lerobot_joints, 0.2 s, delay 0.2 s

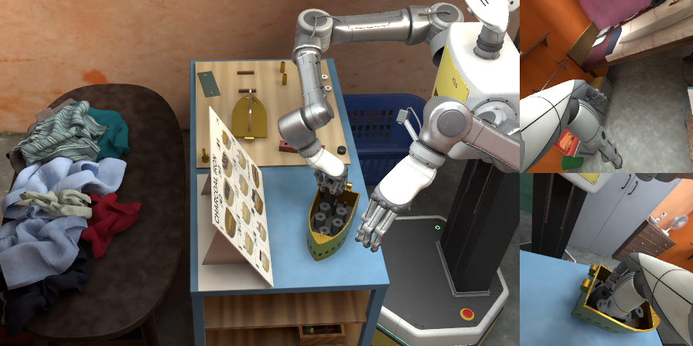R joints 91 18 -79 91 127 -68 -71, 457 159 88, -2 1 -100, -88 48 2, 11, tips 16 32 134, 17 70 135, 7 49 68, -11 47 60. L joints 53 117 -23 109 92 -91 57, 460 603 467, 0 0 -100, -77 -64 0, 104, tips 9 10 133, 25 -112 135, 7 -113 135, -11 -113 131. Torso joints 630. Base. Camera 797 1433 1446, -8 -70 -71, -100 8 3
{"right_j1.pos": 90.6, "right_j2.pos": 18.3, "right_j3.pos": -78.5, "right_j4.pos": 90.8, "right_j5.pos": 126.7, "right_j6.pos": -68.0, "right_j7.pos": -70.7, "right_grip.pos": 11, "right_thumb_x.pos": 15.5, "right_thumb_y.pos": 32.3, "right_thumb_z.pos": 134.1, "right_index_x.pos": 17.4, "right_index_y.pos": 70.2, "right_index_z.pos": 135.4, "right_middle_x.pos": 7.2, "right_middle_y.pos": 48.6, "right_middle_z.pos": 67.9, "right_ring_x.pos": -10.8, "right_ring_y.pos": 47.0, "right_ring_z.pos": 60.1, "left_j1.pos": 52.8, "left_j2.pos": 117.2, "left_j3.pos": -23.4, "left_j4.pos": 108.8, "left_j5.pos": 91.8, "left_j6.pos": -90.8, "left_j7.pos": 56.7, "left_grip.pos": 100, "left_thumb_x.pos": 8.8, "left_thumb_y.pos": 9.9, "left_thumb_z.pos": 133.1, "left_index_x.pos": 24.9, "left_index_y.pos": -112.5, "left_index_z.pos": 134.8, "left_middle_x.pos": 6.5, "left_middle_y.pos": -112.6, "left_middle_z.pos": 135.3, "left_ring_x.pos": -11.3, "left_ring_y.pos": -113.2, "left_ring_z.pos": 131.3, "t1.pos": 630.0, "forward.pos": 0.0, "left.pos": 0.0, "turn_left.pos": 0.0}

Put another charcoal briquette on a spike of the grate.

{"right_j1.pos": 90.6, "right_j2.pos": 18.4, "right_j3.pos": -78.5, "right_j4.pos": 90.9, "right_j5.pos": 126.7, "right_j6.pos": -68.0, "right_j7.pos": -70.7, "right_grip.pos": 11, "right_thumb_x.pos": 15.5, "right_thumb_y.pos": 31.1, "right_thumb_z.pos": 134.1, "right_index_x.pos": 17.8, "right_index_y.pos": 70.6, "right_index_z.pos": 135.5, "right_middle_x.pos": 7.2, "right_middle_y.pos": 48.1, "right_middle_z.pos": 68.3, "right_ring_x.pos": -10.8, "right_ring_y.pos": 46.4, "right_ring_z.pos": 60.3, "left_j1.pos": 52.8, "left_j2.pos": 117.2, "left_j3.pos": -23.4, "left_j4.pos": 108.8, "left_j5.pos": 91.8, "left_j6.pos": -90.8, "left_j7.pos": 56.7, "left_grip.pos": 100, "left_thumb_x.pos": 8.8, "left_thumb_y.pos": 9.9, "left_thumb_z.pos": 133.1, "left_index_x.pos": 24.9, "left_index_y.pos": -112.5, "left_index_z.pos": 134.8, "left_middle_x.pos": 6.5, "left_middle_y.pos": -112.6, "left_middle_z.pos": 135.3, "left_ring_x.pos": -11.3, "left_ring_y.pos": -113.2, "left_ring_z.pos": 131.3, "t1.pos": 630.1, "forward.pos": 0.0, "left.pos": -0.1, "turn_left.pos": 0.0}
